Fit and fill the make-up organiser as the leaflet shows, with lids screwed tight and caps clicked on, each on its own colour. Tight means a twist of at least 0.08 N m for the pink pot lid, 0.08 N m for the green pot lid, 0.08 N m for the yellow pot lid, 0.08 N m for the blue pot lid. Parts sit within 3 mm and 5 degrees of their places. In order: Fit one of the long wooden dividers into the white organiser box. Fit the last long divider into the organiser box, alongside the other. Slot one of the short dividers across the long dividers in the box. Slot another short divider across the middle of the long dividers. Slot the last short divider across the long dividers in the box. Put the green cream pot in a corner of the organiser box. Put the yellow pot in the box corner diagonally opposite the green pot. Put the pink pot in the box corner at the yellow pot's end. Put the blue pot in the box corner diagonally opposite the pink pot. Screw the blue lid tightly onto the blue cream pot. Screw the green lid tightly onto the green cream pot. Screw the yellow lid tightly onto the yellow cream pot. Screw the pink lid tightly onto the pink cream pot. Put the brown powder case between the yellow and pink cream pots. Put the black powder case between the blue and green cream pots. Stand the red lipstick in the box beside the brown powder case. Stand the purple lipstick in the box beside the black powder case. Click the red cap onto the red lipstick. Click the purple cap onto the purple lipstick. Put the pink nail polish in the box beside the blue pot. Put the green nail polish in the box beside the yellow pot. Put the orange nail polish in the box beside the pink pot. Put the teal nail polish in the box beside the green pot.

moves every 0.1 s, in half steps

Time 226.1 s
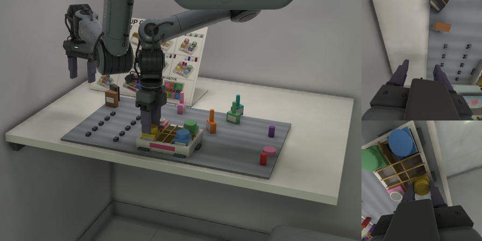C524 R484677634500600500448500415040e549584658 L423660693500600499587500451066e459612611

R500502500500532500500
R500500500500532500500
R500502500500534500500
R500502500500534500500
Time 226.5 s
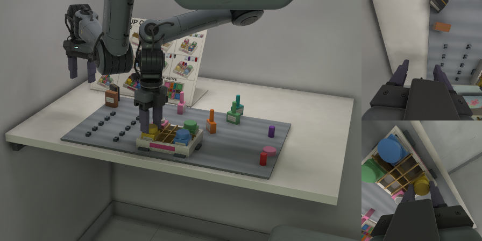C524 R484677634500600500428500430040e550586657 L423660694500600500587500451066e459612611

R500502500500532500500
R500502500500532500500
R499502498500534500500
R499502498500534500500
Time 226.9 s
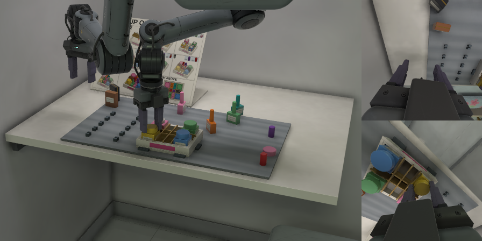C524 R483677634500600500413500450040e551588655 L423660694500600500587500451066e459612611

R502502499500532500500
R502502499500532500500
R500502500500532500500
R500502500500534500500
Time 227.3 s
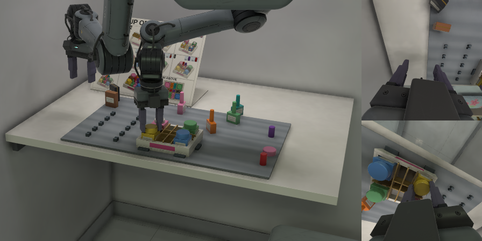C524 R483677634499600500404500473040e552590654 L423660694500600500587500451066e459612611

R500502500500534500500
R500502500500532500500
R502502499500532500500
R502500499500534500500
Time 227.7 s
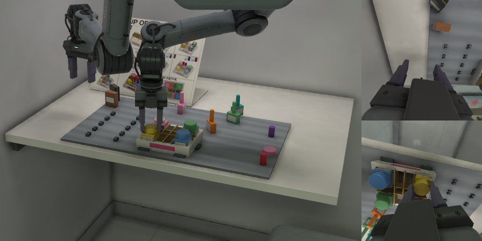C524 R483677634499600500400499498040e553592652 L423660693500600500587500451066e459612611

R500502500499534498500
R500502500499532498500
R499502498500532500500
R502502499500532500500
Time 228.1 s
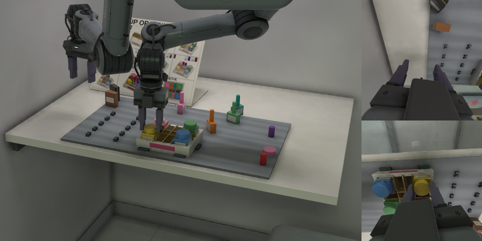C524 R483677634500600500402500520040e554594650 L423660694500600500587500451066e459612611

R500502500500532500500
R500502500500532500500
R499502498500532500500
R499502498500534500500
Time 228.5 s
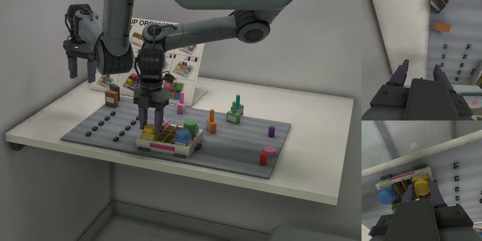C524 R483677634500600501411500546040e555596648 L423660694500600500587500451066e459612611

R500500500500534500500
R500502500500532500500
R500502500500532500500
R499500498500532500500e499498498
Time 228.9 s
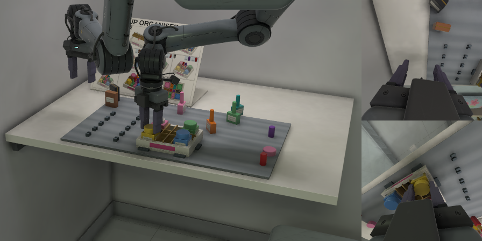C524 R483677634500600501425500567040e556598646 L423660693500600499587500451066e459612611

R499502498500532500500
R500502500499532498500e498498501
R500502500500534500500
R500500500500534500500e500500500
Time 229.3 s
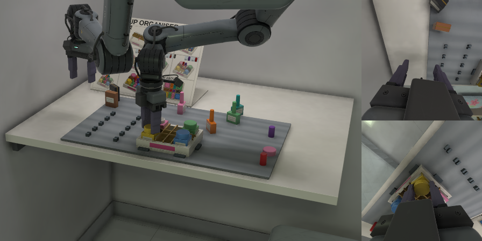C524 R483677634500600501444500583040e556598646 L423660693500600499587500451066e459612611

R501500498500532500500
R499502498498532501500e498498501
R499502498498534501500
R499502498500528500500
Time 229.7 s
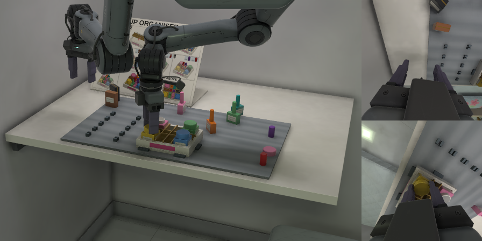C524 R483677634500600500466500594040e556598646 L423660694500600500587500451066e459612611

R499502498500520500500e498500501
R499502498498514501500
R499502498498510501500
R499500498500510500500
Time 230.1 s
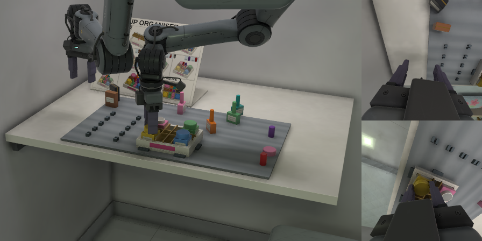C524 R483677634500600500474500597040e556598646 L423660694500600500587500451066e459612611

R499500498499512498500
R500500500500496500500
hold
hold
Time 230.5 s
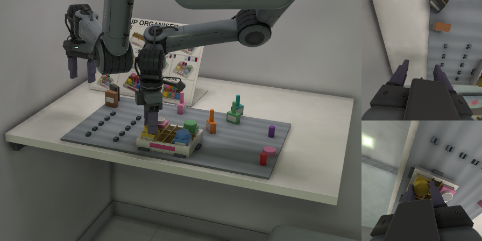C524 R483677634500600500475500597040e556598645 L423660693500600500587500451066e459612611

hold
hold
R500500500500496500500
R500500500500492500500
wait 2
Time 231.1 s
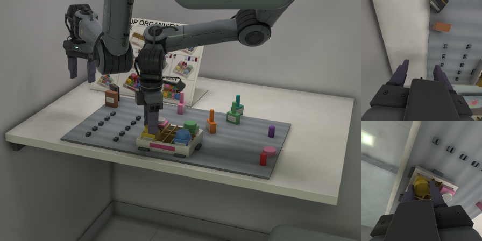C524 R483677634500600500471500596040e556598646 L423660693500600500587500451066e459612611

R500500500500500500516
hold
hold
hold
hold
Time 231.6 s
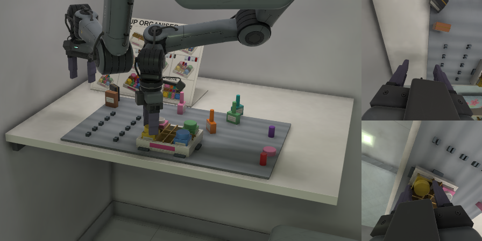C524 R483677634500600500471500596056e556598646 L423660694500600500587500451066e459612611

hold
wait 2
R500490500500498500500
R500476500501496502500e497492511
R504462499501488502500e489464546
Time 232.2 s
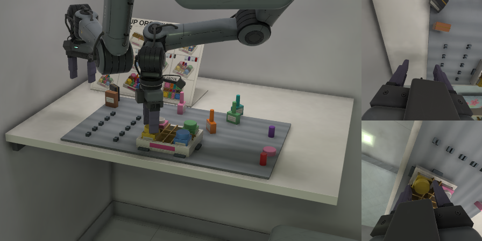C524 R483675634500600500470499595056e556597647 L423660693500600499587500451066e459612611

R515456500500480500500e485442570
R529464501499472498500e498448565
R543476497499466498500e513464550
R552486492499464498500e523476541
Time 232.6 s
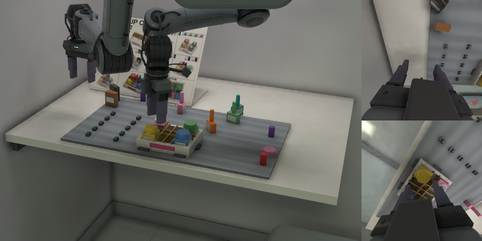C524 R487668634499600501454499589056e556587660 L422660694500600500587500451066e459612611

R556490493499464498500e529476540
R563494496499464498500e533468545
R571498496500464500500e534460551
R575500495500464500500e532454550
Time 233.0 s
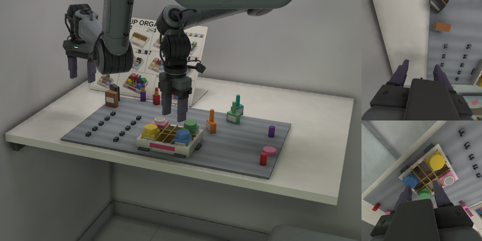C524 R501666632500600501432499573056e563580670 L423660694500600500587500451066e459612611

R575500493498464499500e525450547
R575500493498464499500e525454539
R577500492500464500500
R577500492500464500500
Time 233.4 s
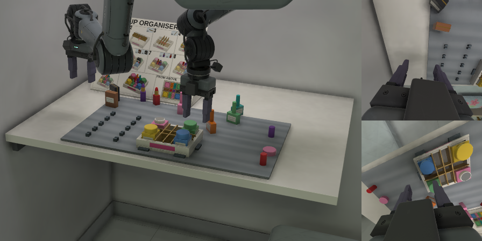C524 R519666630499600501413499549056e570571678 L422659694500600500587500451066e459612611

R575502495499464498500
R575500495499464498500e555494512
R577500492500464500500
R578502490500464500500
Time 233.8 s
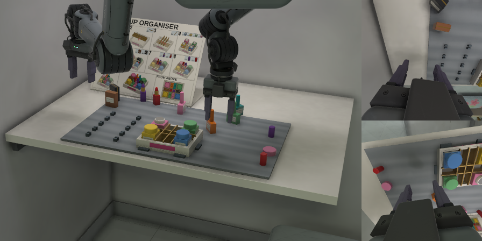C524 R534666629500600501403500526056e582570681 L422659694500600500587500451066e459612611

R577502492500464500500
R573500493500464500500e577502500
R573500495500464500500e598516488
R577502494500464500500e612518477
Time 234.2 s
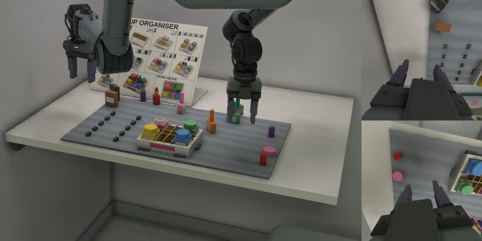C524 R553666627499600501400499495056e599570681 L423660694500600500587500451066e459612611

R577502492500464500500e618512469
R573504493500464500500e621504458
R569510494500464500500e621500447
R557534495500464500500e604506441
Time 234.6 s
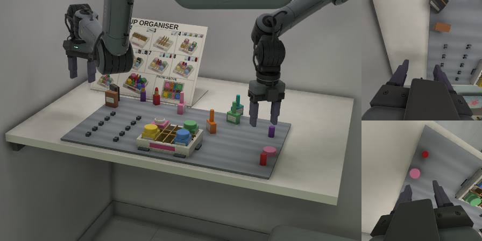C524 R567667626499600500404500472056e625571673 L423659694500600500587500451066e459612611

R538556496500468500500e578514442
R518562499500476500500e545520453
R504556501500482500500e520522466
R500540500501488502500e510520477
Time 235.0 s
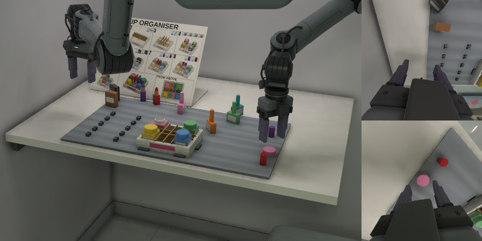C524 R575680626500600500413500451056e636576662 L423660693500600500587500451066e459612611

R500526500501494502500
R500512500e502506491
hold
hold
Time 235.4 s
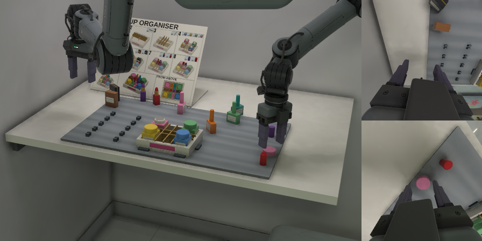C524 R574683626500600500414500449056e637577660 L423660694500600500587500451066e459612611

hold
hold
R500502500
R498504499
R497508497
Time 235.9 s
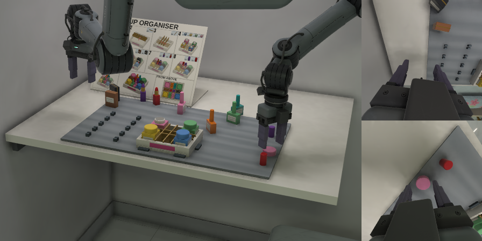C524 R574683625499600500414500449056e637578660 L423660694500600500587500451066e459612611

R495510497
R498510499
R498510501
R498512499
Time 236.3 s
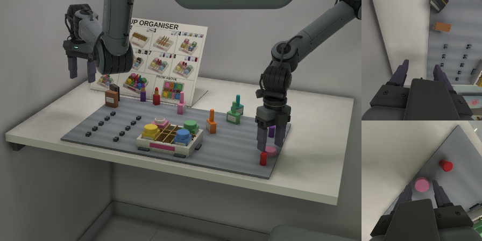C524 R574686625499600500414500449056e635579660 L423660694500600500587500451066e459612611

R498512499
R500512500
R501510502
R500508500
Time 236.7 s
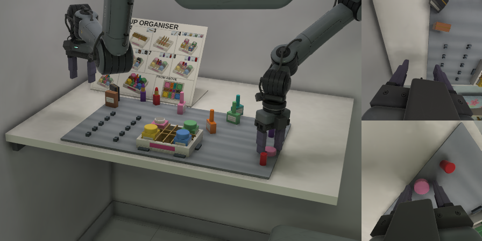C524 R573688625499600500414500449056e634580660 L423660693500600499587500451066e459612611

R499506498
hold
hold
R499500502500500500492
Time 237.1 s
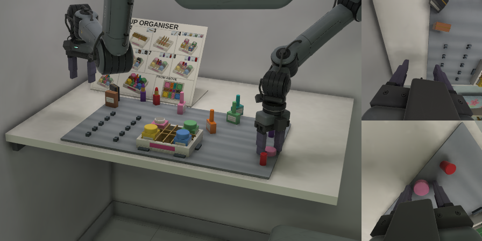C524 R573689625499600500414500449056e634580660 L423660694500600500587500451066e459612611

hold
R500500500
R502500499500500500492
R500500500500500500492
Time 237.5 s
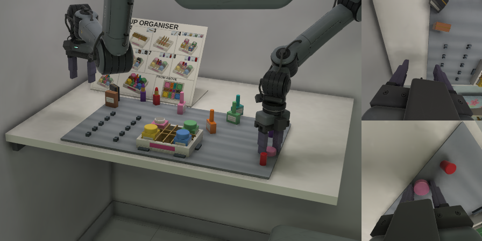C524 R573689625499600500414500449045e634580660 L423660693500600500587500451066e459612611

R500500500500500500492
R500500500500500500492
hold
R500500500500500500492
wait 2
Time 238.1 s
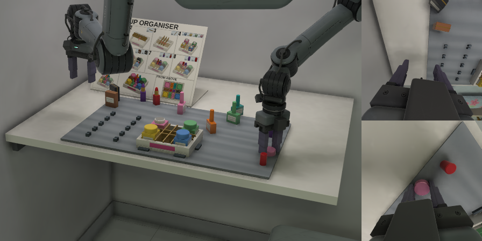C524 R573689625499600500414500449040e634580660 L423660694500600500587500451066e459612611

R500488500500496500500
R500474500500494500500
R498454501500490500500
R494438502500486500500
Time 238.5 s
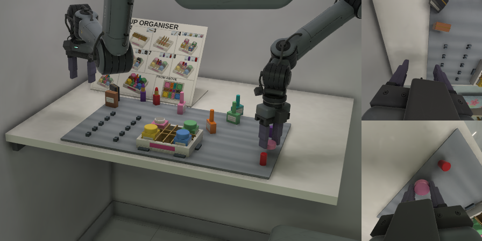C524 R573683625499600500417499445040e635578661 L423660693500600499587500451066e459612611

R479434506499476498500
R460438513499468498500
R447448520502464499500
R444460521501464498500
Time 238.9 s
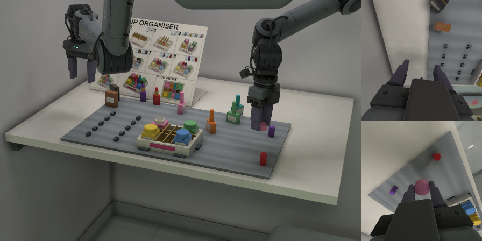C524 R564669628499600501433500425040e628577667 L423660694500600500587500451066e459612611

R443476519499464498500
R443488519500462500500e424498535
R444496517500462500500
R446500516500464500500
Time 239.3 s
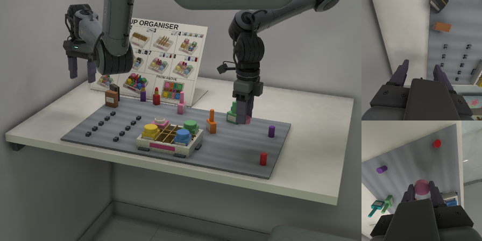C524 R552666632499600500457500410040e611577675 L423660694500600499587500451066e459612611

R446502516500464500500
R444502517500462500500
R444500517500462500500e429476523
R446500516500464500500e428468525
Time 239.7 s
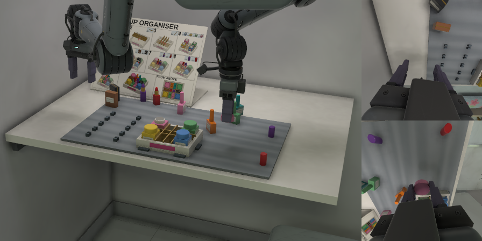C524 R541667635500600500481500402040e597575679 L423660693500600499587500451066e459612611

R445500519500464500500
R446500516500464500500
R444498517500464500500
R445498519500464500500
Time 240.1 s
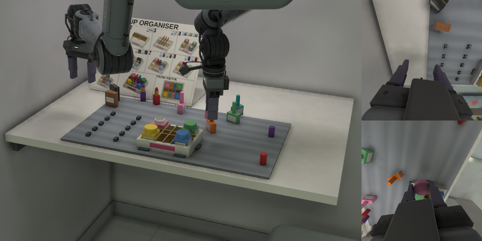C524 R528667640500600500512500401040e584572681 L423660693500600499587500451066e459612611

R445500519500464500500
R447500518501464502500
R446500516501462502500
R446500516500462500500
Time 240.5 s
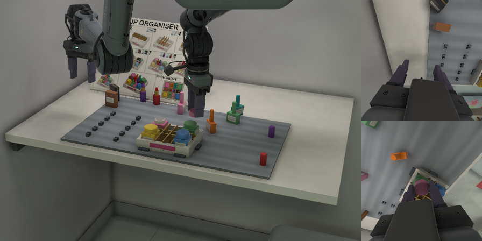C524 R517667643499600500536500407040e574569681 L423660694500600499587500451066e459612611

R444500517500464500500
R444500517500464500500
R444500517500464500500
R446500516500464500500e459496486
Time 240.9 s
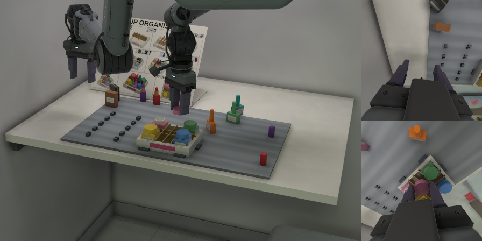C524 R503667648500600500563500423040e563566679 L423660694500600499587500451066e459612611

R446500516500464500500
R446500516500464500500
R448502516501462502500
R454506514501464502500
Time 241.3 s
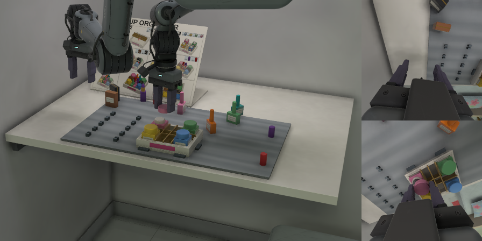C524 R492667651499600500583500444040e553564676 L423660694500600499587500451066e459612611

R470516510500470500500e475506484
R485524504500474500500
R496524501500482500500
R500516500500490500500
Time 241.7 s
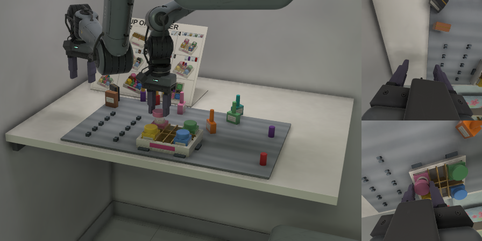C524 R489672652500600500591500458040e549565673 L423660693500600499587500451066e459612611

hold
R500502500500498500500
hold
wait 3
R502502499
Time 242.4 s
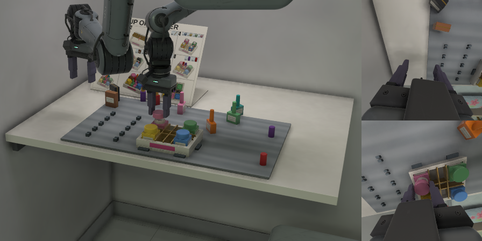C524 R489672652500600500592500460040e549565672 L423660694500600500587500451066e459612611

hold
R502504499
R502506501
R502508501
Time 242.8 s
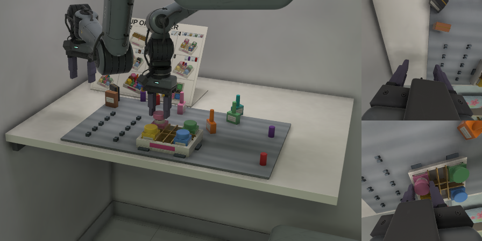C524 R489673652500600500591500460040e549566672 L423660693500600500587500451066e459612611

R502508499
R500508500
R500508500
R500508500
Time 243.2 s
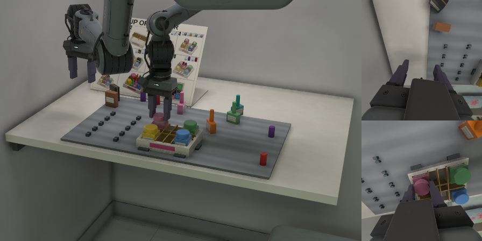C524 R489675652500600500591500460040e549567672 L423660693500600499587500451066e459612611

R500508500
R500508500
R500506500
R500500500
hold
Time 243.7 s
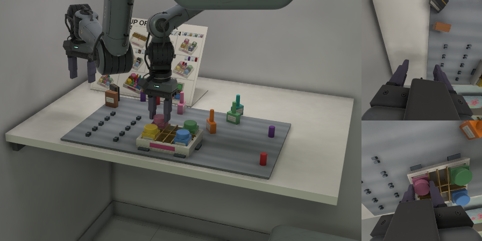C524 R490676652500600500592500460040e549567671 L423660693500600499587500451066e459612611

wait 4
R500500500500504500500
R500502500500514500500
R500502500500524500500
R500504500500534500500
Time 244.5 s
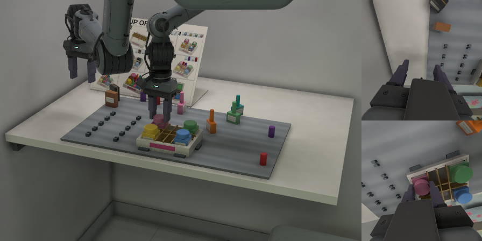C524 R490676652500600500587500451040e549568671 L423660694500600500587500451066e459612611

R500504500500542500500
R500502500500550500500
R500502500500556500500
R500502500500558500500
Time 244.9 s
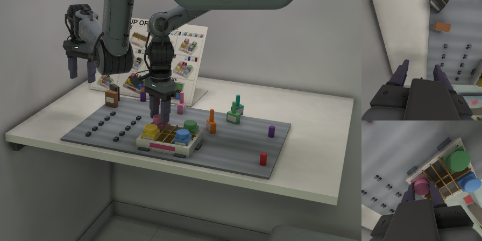C524 R490676652500600499568500427040e551572670 L423660693500600500587500451066e459612611

R500502500500558500500
R500502500500558500500
R500502500500558500500
R500504500500558500500
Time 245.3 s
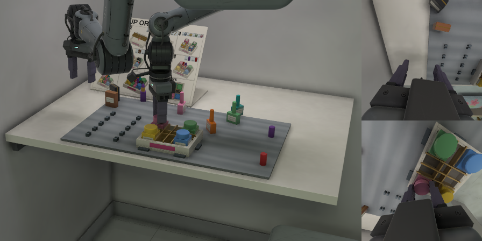C524 R490676652500600500525500403040e554576669 L423660694500600500587500451066e459612611

R500502500500558500500
R500502500500558500500
R499502498500558500500
R499502498500558500500
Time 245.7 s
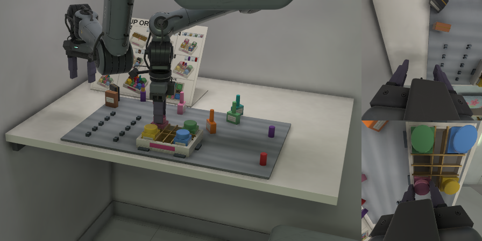C524 R490676652500600500481500402040e556580667 L423660694500600500587500451066e459612611

R500502500500558500500
R500502500500558500500
R500502500500558500500
R499502498500558500500
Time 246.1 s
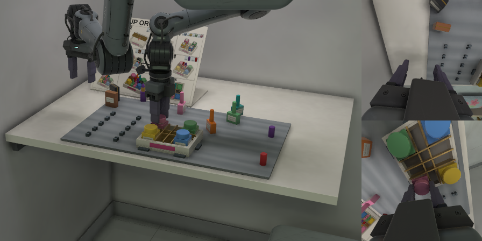C524 R490676652500600500441500419040e558584665 L423660693500600500587500451066e459612611

R499502498500558500500
R499502498500558500500
R500502500500558500500
R500502500500558500500
